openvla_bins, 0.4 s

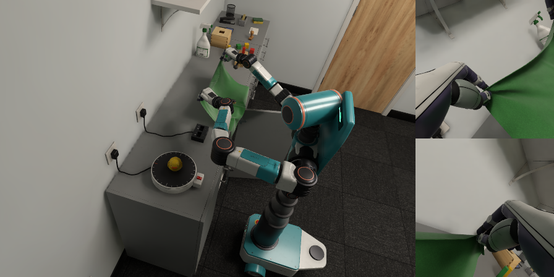R 97 -535 1888, -52 15 84, -48 -86 -15, 0, tips 16 42 123, 23 52 120, 6 49 123, -8 29 64, -17 31 56. L -25 -232 1618, -45 16 88, 45 89 7, 0, tips 19 -52 121, 22 -62 123, 5 -43 121, -12 -48 119, -28 -50 106. Camera 2086, 9 -67 -74

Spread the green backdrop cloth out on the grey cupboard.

128 128 128 128 128 128 0 128 128 128 128 128 128 128 128 128 128 128 128 128 128 128 128 128 129 128 128 128 0 128 128 128 128 128 128 128 128 128 128 128 128 128 128 128
